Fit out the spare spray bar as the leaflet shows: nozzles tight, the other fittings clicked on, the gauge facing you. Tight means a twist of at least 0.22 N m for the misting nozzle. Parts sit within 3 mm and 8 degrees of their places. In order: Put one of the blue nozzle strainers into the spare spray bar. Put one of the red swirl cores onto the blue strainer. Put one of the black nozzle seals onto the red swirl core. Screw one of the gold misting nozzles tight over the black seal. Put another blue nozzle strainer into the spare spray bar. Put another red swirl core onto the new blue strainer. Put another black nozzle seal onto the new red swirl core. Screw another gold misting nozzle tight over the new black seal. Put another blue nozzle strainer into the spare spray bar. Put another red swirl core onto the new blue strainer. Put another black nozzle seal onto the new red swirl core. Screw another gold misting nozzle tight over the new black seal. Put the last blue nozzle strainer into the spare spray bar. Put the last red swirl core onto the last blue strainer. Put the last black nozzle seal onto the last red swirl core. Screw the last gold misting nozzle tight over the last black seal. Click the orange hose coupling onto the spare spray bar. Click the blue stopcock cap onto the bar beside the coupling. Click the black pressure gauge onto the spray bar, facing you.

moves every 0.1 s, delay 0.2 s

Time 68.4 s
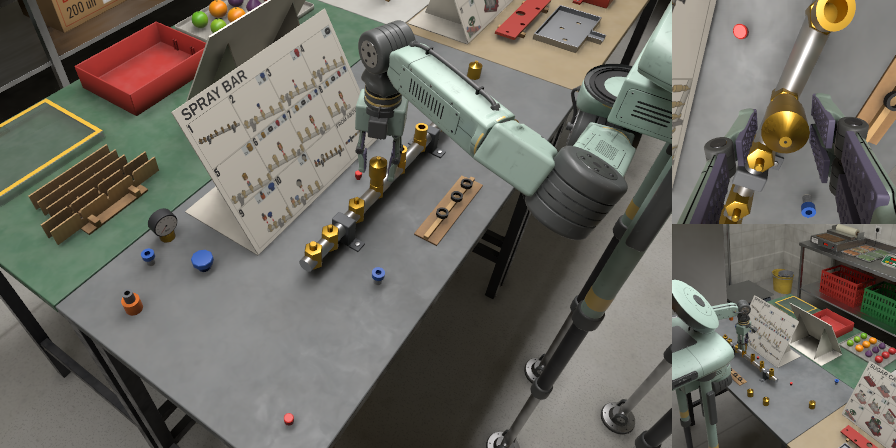C548 R513680449500600500600500497044e571629380

R500500500
R500500500500500500486
hold
hold
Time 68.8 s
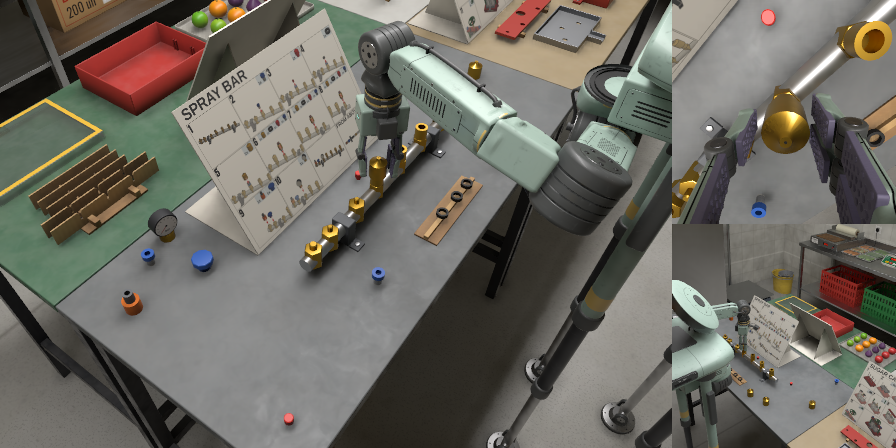C548 R513680449500600500598500518044e571628380

hold
hold
hold
R499500500500523500500
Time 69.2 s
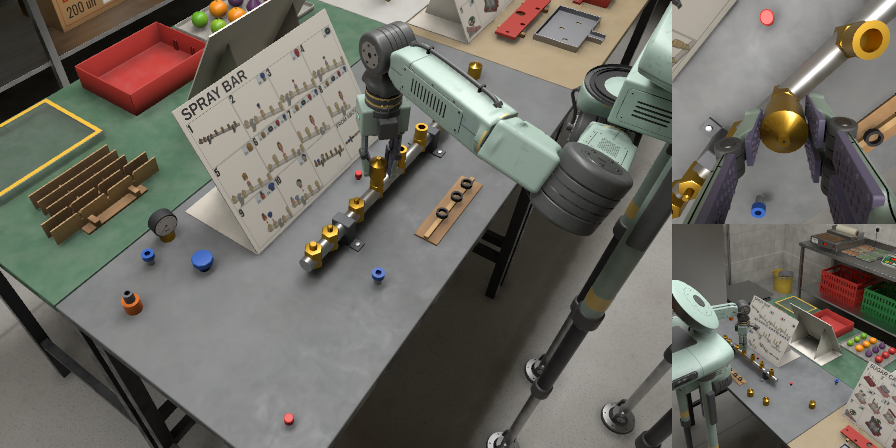C548 R514680449500600500598500517033e571628380

R499500500500546500500e491520496
R499500500500555500500
R500500500500556500500e490522497
R500500500500555500500e493516498
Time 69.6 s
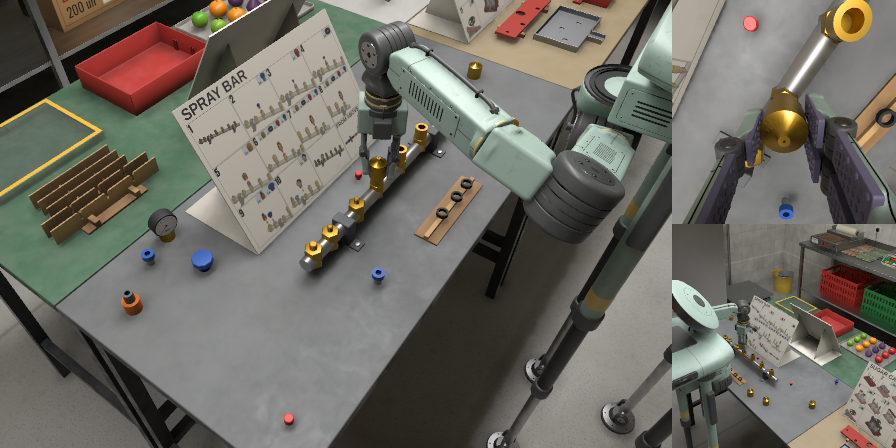C548 R514680449500600500597500475033e568635379

R500500500500555500500e499504499
R500500500500554500500e499502500
R500500500500556500500e501498500
R500500500500556500500e499504499
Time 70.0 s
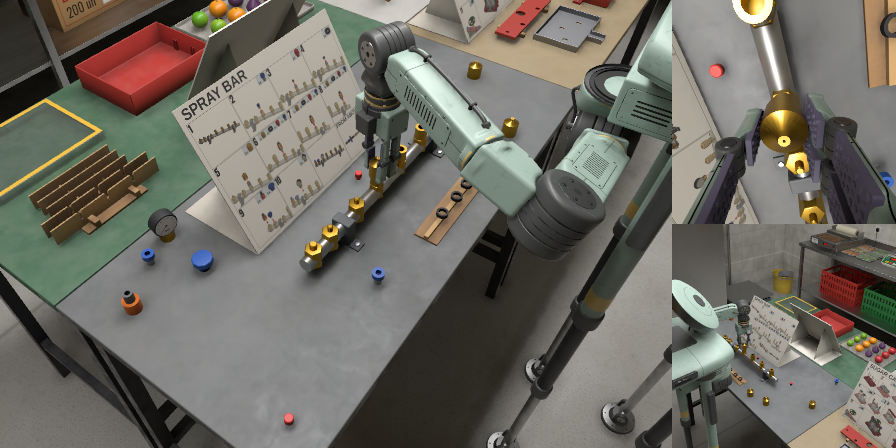C548 R514680449500600500548500412033e566638378

R501500500500555500500e501501499
R501500500500556500500e500503499
R501500499500556500500e502498499
R501500499500556500500e500502499
